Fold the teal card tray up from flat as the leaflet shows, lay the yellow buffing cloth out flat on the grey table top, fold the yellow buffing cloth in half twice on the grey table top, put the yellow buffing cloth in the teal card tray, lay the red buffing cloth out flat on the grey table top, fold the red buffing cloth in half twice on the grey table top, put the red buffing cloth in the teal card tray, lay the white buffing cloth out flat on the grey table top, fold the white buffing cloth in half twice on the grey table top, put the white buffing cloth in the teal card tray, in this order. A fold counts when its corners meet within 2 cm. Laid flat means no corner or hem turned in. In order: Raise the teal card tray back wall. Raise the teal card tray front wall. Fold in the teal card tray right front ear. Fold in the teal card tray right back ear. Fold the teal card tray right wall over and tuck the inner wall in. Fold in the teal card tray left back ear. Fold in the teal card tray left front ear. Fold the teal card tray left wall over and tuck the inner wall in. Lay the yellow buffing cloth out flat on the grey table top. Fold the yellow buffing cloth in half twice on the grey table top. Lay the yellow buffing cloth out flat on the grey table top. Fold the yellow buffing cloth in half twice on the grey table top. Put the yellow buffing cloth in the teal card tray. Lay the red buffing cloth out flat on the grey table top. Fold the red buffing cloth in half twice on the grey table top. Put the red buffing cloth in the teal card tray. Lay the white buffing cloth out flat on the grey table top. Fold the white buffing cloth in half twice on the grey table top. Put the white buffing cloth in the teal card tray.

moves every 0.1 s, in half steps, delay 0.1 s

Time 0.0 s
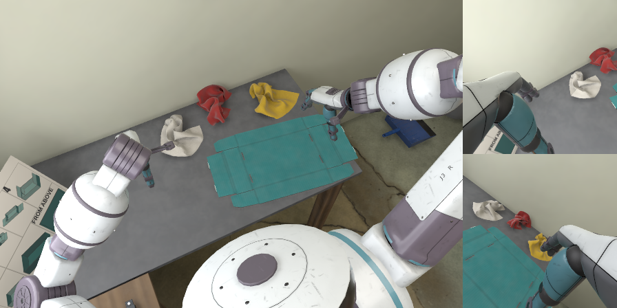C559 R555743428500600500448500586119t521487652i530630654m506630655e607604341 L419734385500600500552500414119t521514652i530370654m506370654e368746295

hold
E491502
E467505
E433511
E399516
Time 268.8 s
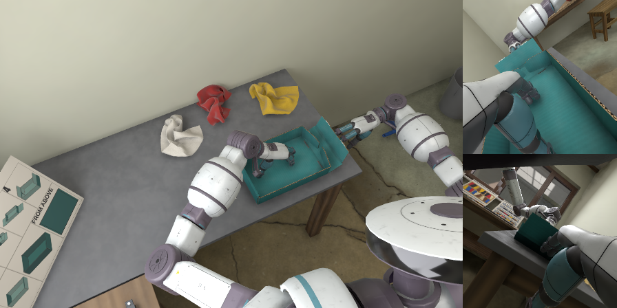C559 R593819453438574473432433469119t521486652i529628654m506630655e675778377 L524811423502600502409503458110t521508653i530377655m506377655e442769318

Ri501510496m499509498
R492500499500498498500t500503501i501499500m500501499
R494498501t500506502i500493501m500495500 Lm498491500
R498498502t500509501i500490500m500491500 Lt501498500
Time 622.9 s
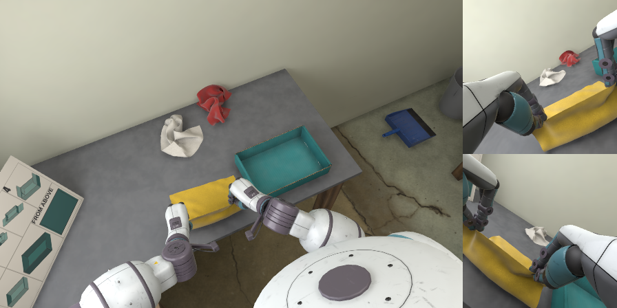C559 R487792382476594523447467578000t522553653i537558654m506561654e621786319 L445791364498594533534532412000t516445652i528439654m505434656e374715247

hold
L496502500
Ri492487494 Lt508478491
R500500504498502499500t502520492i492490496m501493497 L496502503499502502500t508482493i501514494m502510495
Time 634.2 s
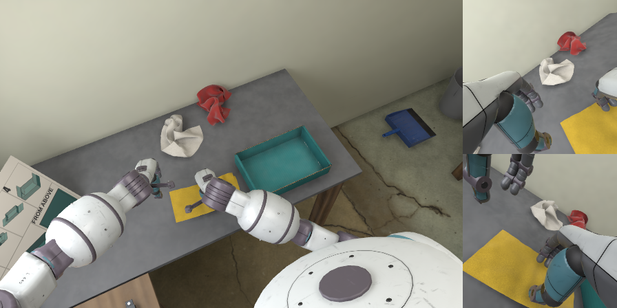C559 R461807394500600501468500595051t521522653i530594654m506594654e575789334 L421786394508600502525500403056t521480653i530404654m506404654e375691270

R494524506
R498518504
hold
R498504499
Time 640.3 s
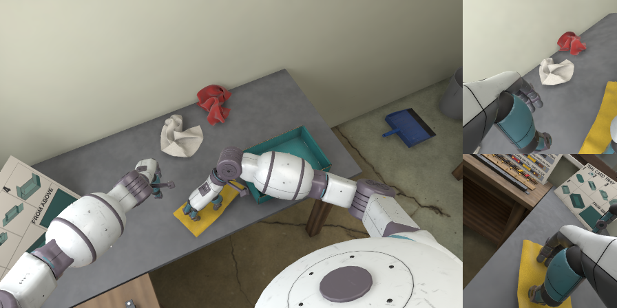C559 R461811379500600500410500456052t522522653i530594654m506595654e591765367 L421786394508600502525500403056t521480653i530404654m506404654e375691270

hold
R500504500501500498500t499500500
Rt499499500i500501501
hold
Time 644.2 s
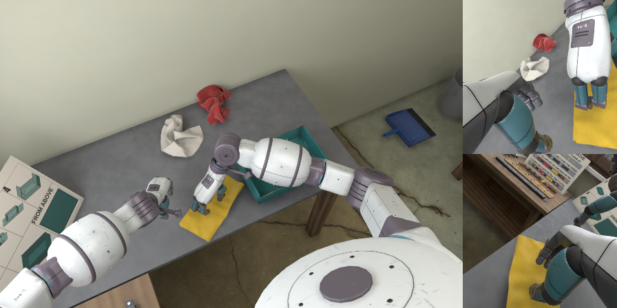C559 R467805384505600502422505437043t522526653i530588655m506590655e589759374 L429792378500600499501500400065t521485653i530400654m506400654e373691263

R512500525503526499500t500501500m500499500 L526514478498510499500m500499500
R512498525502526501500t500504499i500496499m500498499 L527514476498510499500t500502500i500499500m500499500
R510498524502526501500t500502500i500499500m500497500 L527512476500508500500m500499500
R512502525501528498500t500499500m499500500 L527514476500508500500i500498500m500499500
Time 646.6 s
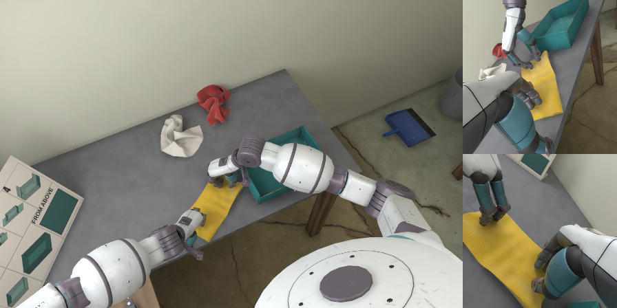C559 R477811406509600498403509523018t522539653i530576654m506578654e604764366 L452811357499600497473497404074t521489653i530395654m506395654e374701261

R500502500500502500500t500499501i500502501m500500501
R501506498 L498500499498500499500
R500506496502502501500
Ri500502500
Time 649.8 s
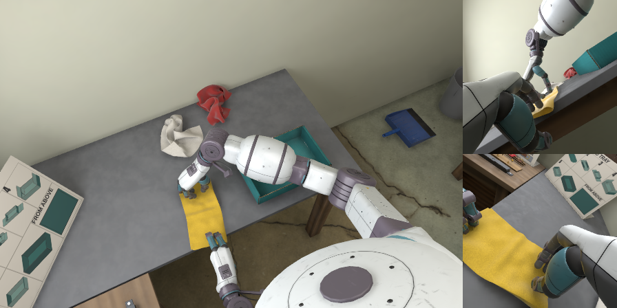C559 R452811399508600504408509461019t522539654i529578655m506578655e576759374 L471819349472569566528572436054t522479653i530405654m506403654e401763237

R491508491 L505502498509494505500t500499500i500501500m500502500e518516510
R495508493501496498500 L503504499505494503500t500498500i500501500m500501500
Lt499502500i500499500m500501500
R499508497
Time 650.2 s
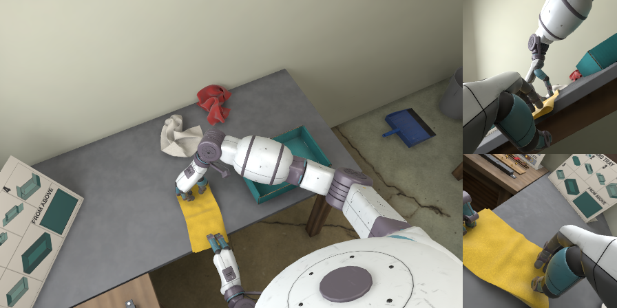C559 R450811397508600504410509457019t522539654i530578655m506578655e574759374 L472819349467565568529576442051t522477653i530406654m506405654e405767239

Ri500505501 L500500500502500501500i500499500
hold
hold
hold
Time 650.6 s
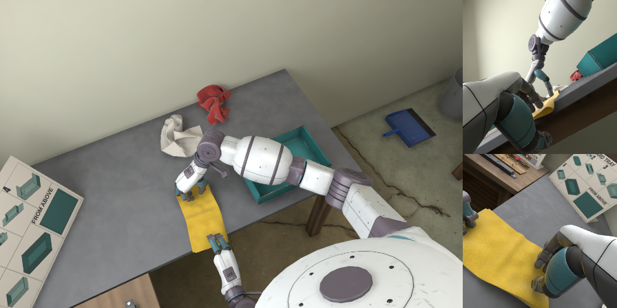C559 R450811397508600504410509457019t522539654i530577655m506578655e573759374 L472819349466564569528577442053t521479653i530405654m506405654e405767238

hold
R503506499499500502500 L499496502
R504504500499498502500 L496492503498502499500
R504504500499498502500 L485490499498510499500
L472492494500516500500
L463498489500518500500e452450476
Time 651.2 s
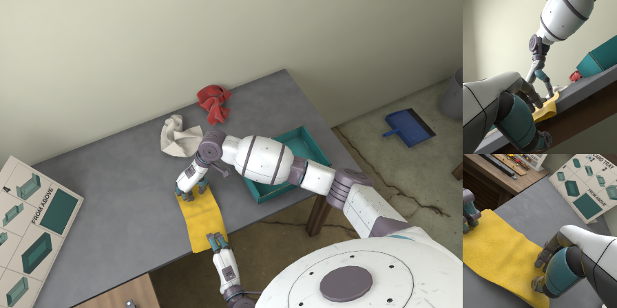C559 R451811397506600503410507457020t522539654i530580655m506578655e574760374 L471817349468565569527576441053t521479653i530405654m506405654e403765238

Ri500502500 L462504491500518500500
L471506495500514500500
Ri500501500 L481510497500508500500
L492510498
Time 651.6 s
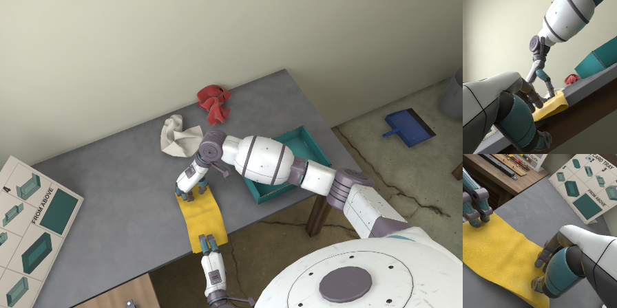C559 R451811397506600503410507456020t522539654i530580655m506578655e575760374 L464818348477565573519576438053t521479653i530405654m506405654e395756233

L496508498500502500500
Ri500500501 L500504500
hold
Ri501499501 L504502502498498499500
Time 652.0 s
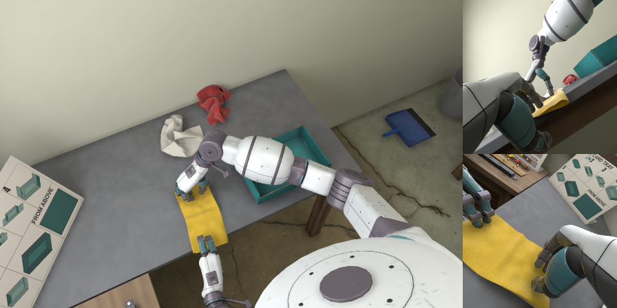C559 R451811397506600503410507457020t522539654i530579655m506578655e575760374 L463819347478564573518576438053t521479653i530405654m506405654e394755232

R501504498i501500500 L506502501498494499500
R502506496i500500499 L512502502500492500500
R503504495 L515502501500490500500
R503504495 L515500501500488500500i500501500
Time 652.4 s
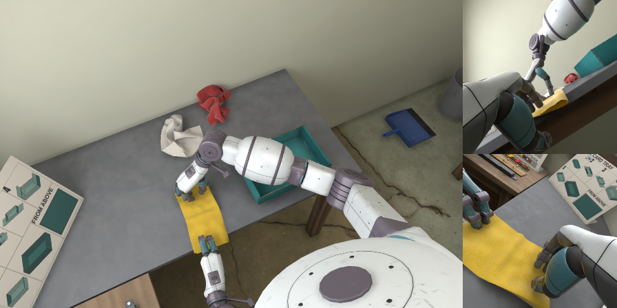C559 R451811396506600503410507457019t522539654i530578655m506578655e575760373 L465819347476565572521576439053t521479653i530405654m506405654e396757233

R503502495 L517500502500488500500m499501501e521522516
R505502496i500500501 L517500502500490500500i499502501
R505502496 L514500503500490500500
L511502501499492502500i500501500m500501500
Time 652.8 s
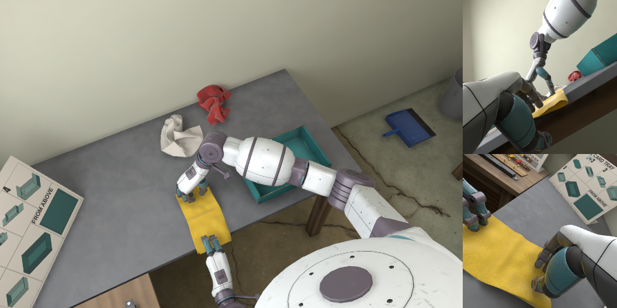C559 R452811395506600503410507457019t522539654i530578655m506578655e576760373 L468819348470565570526576441053t521479653i529405655m505405655e401763236

R502504496 L508502502499494502500
L506502501
Lm501502499
R500504500i500501500
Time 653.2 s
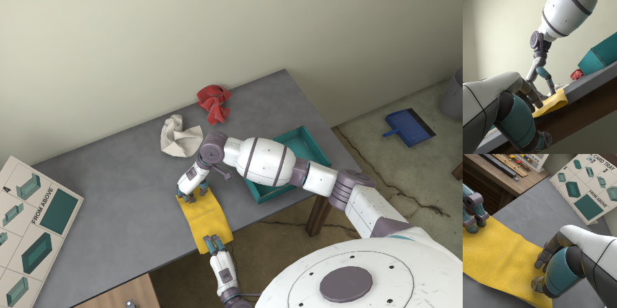C559 R452811395506600503410507457018t522539654i530577655m506578655e576760373 L469819348467565569528576442053t521479653i530405655m505405655e403765237

hold
hold
Ri501501500 L496498503t500497500i500504500m500504500
L495494504502500501500t500498500i500502500m500501500
L495492504t501494499i500504499m500502499
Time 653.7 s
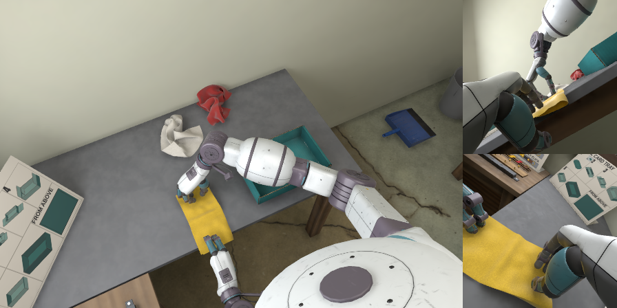C559 R452811395506600503410507457019t522539654i530577655m506578655e576760373 L469819348467565569528576442050t521477653i530407655m506407654e403765237

Ri500501500 L495492504t500498500i500503500m500502500
L495492504t500496500i500505500m500506500
L498492504t500494500i500508500m500508500
L500492504t500491500i500510500m500510500
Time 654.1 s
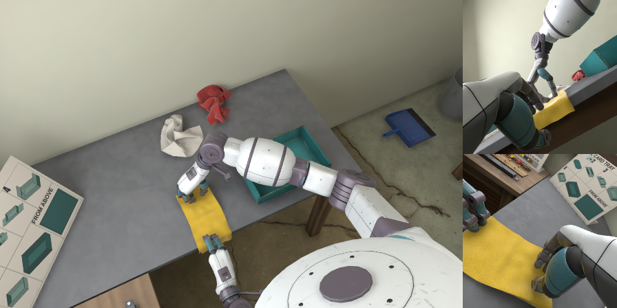C559 R452811395506600503410507457019t522539654i530577654m506578655e576760373 L468817349466564569527577442041t522473653i530412655m506412654e403764237

L500492504t500490500i500511500m500511500
L498492504t500491500i500510500m500511500
L499492502t500498500i500505500m500504500
Ri499501500 L499490502t500498500i500505500m500504500
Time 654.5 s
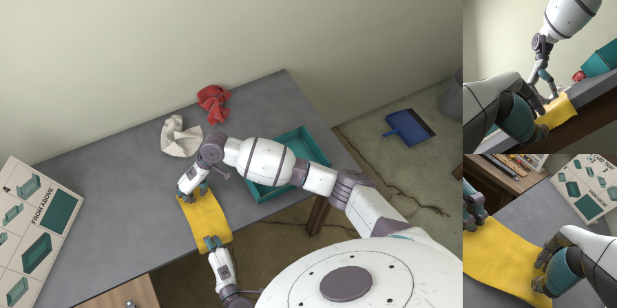C559 R452811395506600503410507457019t522539654i530577654m506578655e576760373 L468815350466564569527577442016t522462653i530425655m506425654e402764237

Rm500500499 L499490502t500497500i500505500m500505500e494494506
Li500505500
Ri500501501 Lt500496500i500506500m500505500
Rm500500501 Lt499496500i500506500m500505500
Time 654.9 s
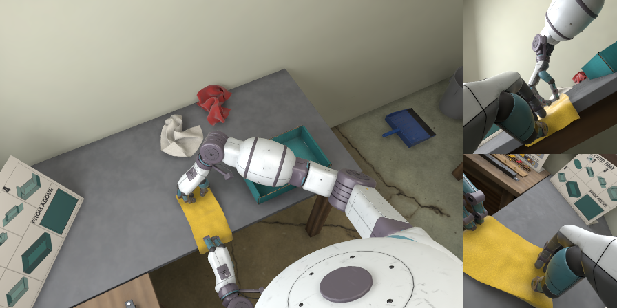C559 R452811395506600503410507456019t522539654i529577654m506578654e576760373 L468814350467564569527577442007t522459653i530431655m506431654e401763238

Lt499496500m500505500
Lt500496500i500505499m500505500
Lt500496500i500505499m500505500
Lt500496500m500505499
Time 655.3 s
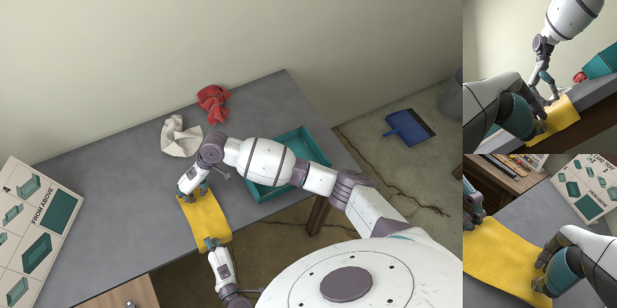C559 R452811395506600503410507456018t522539654i529577655m506578655e576760373 L468814350466564569527577442000t521454653i530436655m506435655e401763238

Lt500495500m500502499
Lt500495500m500501499
Lt500494500
Ri501501501 Lt500493499
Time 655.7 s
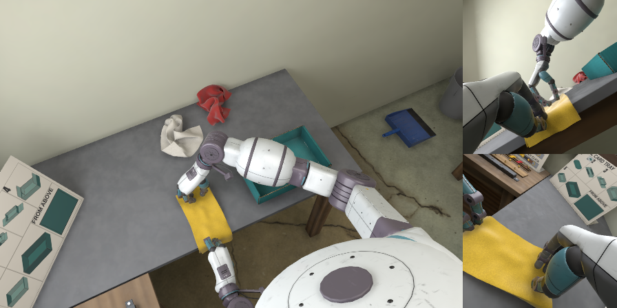C559 R452811395506600503410507456018t522539654i529577655m506578655e576760373 L468814350466564569527577442000t521452654i530437655m506435656e401763238

Lt501495499i500504499m500503499
Ri501502500 Lt501492497i500507498m500505498
Lt501489496i499510496m500506497
Lt501489496
hold
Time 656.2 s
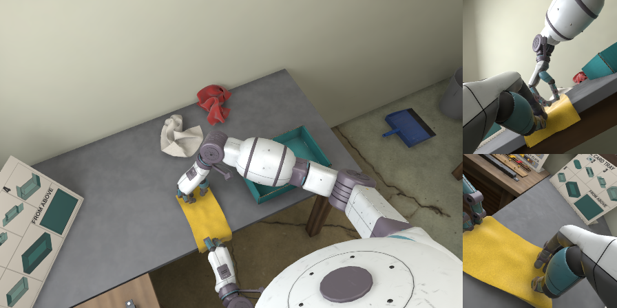C559 R452811395506600503410507457019t522539654i530577654m506578655e576760373 L468813350466564569527577442000t520449653i530437655m505436655e401763238

hold
Ri500501500 L502506496t502492497i500507497m501503498
Rm500500499 L504508493498502499500t502497499i500502499m501501499
L506510489t501502500i500498500m500498500
Ri499501501 L505512491t501504501i500495500m500498500
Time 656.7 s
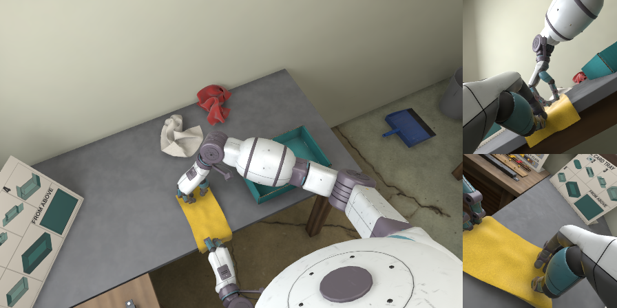C559 R452811395506600503410507456019t522539654i530577654m506577654e576760373 L469814349467564569527577442000t520448653i530435655m506434655e401763237

L503512495t501503500i500495500m500498499
Rm500500501 L502510496t501503500i500497500m500497499
L502512496m500497500
Ri500502500 L502514496t500502500i500499499m500497500
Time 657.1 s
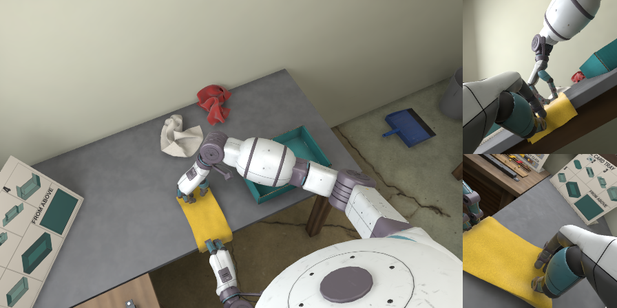C559 R452811395506600503410507456018t522539654i530577655m506578654e576760373 L469816348467564569527577442001t521452653i530430655m506431654e402763236

L502516496t500504500i500499499m500496500
L501518498i500500498m500498500
L500518500t500503500m500498500
L497516501497500501500t500505500i500499498m500496500
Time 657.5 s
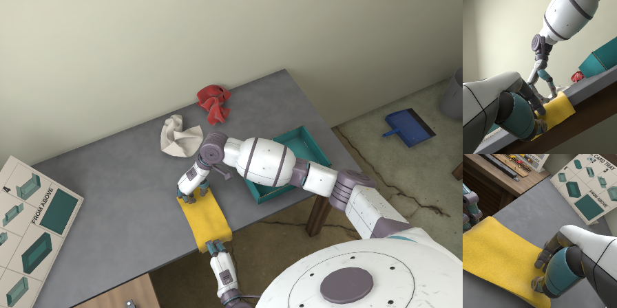C559 R452811395506600503410507456019t522539654i530578654m506577655e576760373 L470817347467564570527577442010t521456653i530424655m506427654e403764236

L497510501t500508500i499494499m500493500
Ri500501501 Lt500510500i499490499m500490500
Lt500511500i499487499m500489500
Lt500511500i500484500m500489500
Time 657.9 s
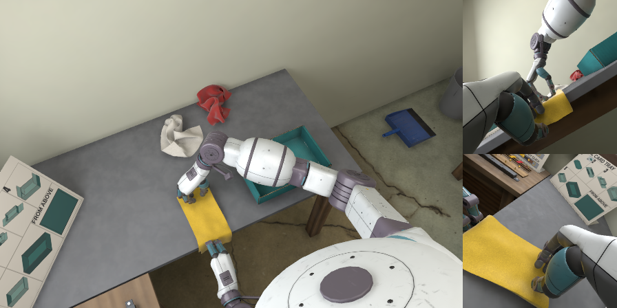C559 R452811395506600503410507456019t522539654i530578655m506577655e576760373 L470819346467564569527577442023t521464653i529420653m506420654e403765235

L498500504t500511500i500481500m500486501
R499504502i500501500 Lt500511500i500479501m500482501
Lt500511500i500477500m500479500
Lt501511500i501487500m500476500
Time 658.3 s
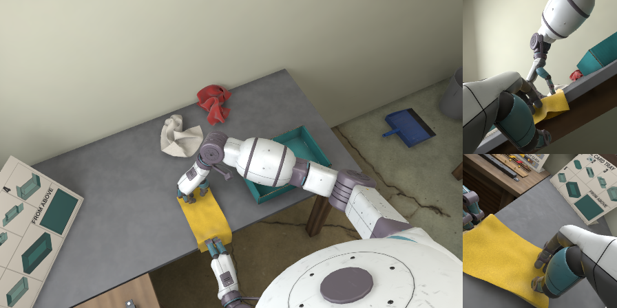C559 R452811395506600503410507456019t522539654i530578655m506577655e576760373 L470819346467564569526577442053t521477653i529400653m506409653e403765235

Li501501501m500490500
Lt500504500i500507502m500502501
Lm500507501
hold
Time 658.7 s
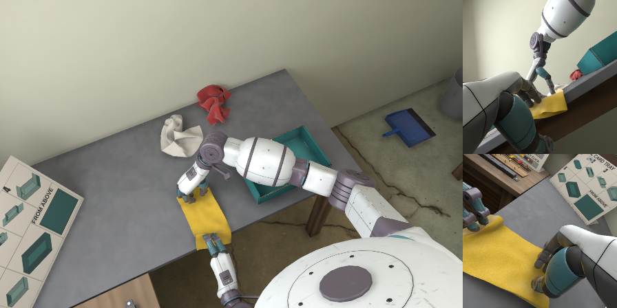C559 R452811395506600503410507456018t522539654i530577655m506577655e576760373 L470820347467564569527577441076t522488653i530392654m506390654e403765236

Rm500501499 Li500502500m500503500
hold
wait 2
Rm500500501 L504504493504498497500t500498500i500502500m500502500
L509506484507498495500t500495500i500506500m500505500e508508498
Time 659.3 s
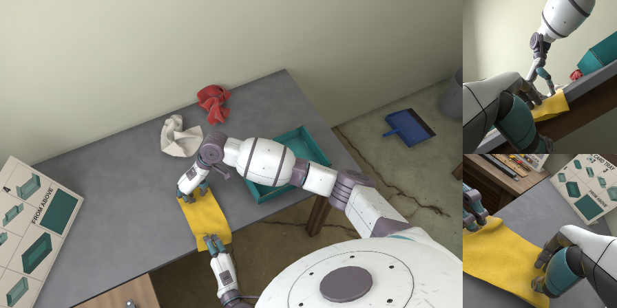C559 R452811395506600503410507456019t522539654i530577655m506578654e576760373 L470820347467564569527577441072t521489653i530396654m506396654e403765235

L510504482506498497500t500492500i500509500m500508500
L507500488t500490500i500510500m500510500
L505500491t500489500i500511500m500511500
Rm500499500 L505498491t500490500i500504500m500505500
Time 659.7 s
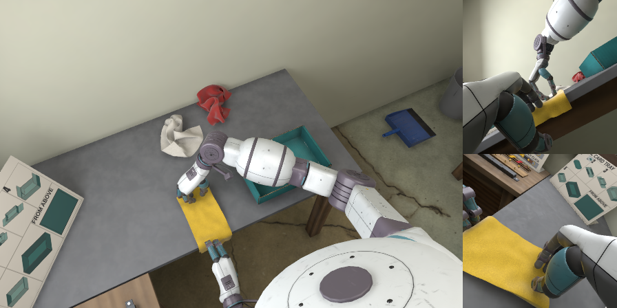C559 R452811395506600503410507456019t522539654i530577655m506578655e576760373 L471820344467562571529578445055t521481653i529405654m506404654e404766235

L503494495t500498500i500504500m500505500
L501490498t500497500
L497482501t500499500i500501500m500501500
L496478503t500494499i500503500m500501500
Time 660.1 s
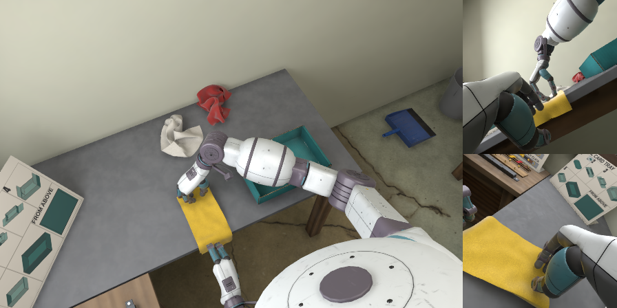C559 R452811395506600503410507456018t522539654i530577655m506577655e576760373 L472819342467562571529578445041t521473653i529412654m506412654e404766234

L496480507t500499500i500501500
L497486510t500497500i500501500m500502500
L496492507t500501500m500501500
Lt500501500
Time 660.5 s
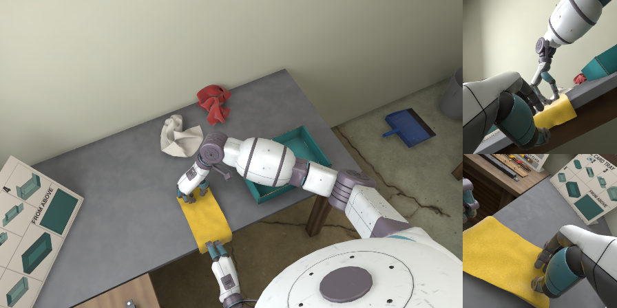C559 R452811395506600503410507456018t522539654i530577655m506577655e576760373 L471815344467562571529578445036t521470653i529414654m506413654e403765233

Lm500499500
Ri501502500
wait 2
L500502504496500503500t500504500i500496500m500497500e497496510
Rm500501500 L498502508494500503500t500502500i500498500m500498500
